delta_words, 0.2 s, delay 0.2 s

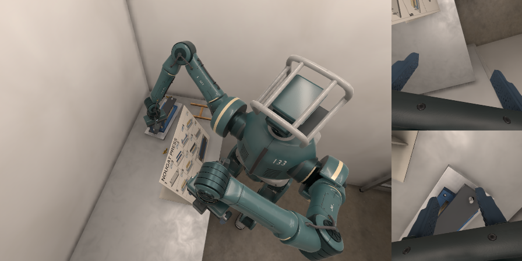R -213 966 658, -1 100 2, -88 0 -47, 56. L 35 619 149, 0 100 0, 74 0 -67, 110. Base. Camera 1073, 0 83 55, 100 0 0

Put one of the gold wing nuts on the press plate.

R right 12 down 6 near 46 tipnear 1 ccw 15 tipright 1 L right 0 B500500500
